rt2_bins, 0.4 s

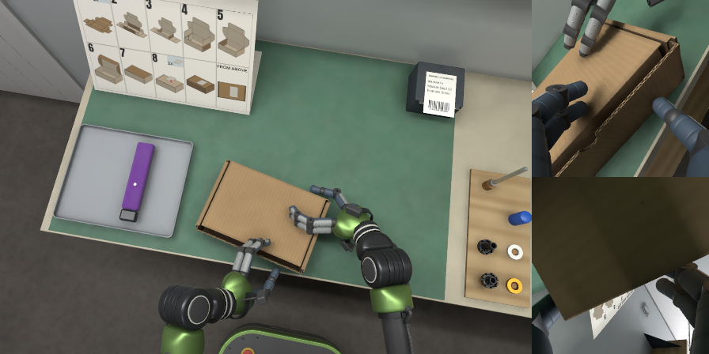R 590 64 842, 30 89 -35, -80 44 42, 72, tips 0 -45 145, 12 44 147, -12 44 146. L 447 127 837, 75 -43 -51, -66 -48 -57, 67, tips 0 43 146, 12 -41 146, -12 -41 147. Base. Camera 391 128 1760, 25 4 -97, 19 -98 1

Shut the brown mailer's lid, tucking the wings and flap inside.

0 128 128 127 128 128 128 113 128 128 128 128 130 128 128 128 128 128 128 124 128 128 128 120 128 128 128 128 128 128 128 128 128 128 128 128
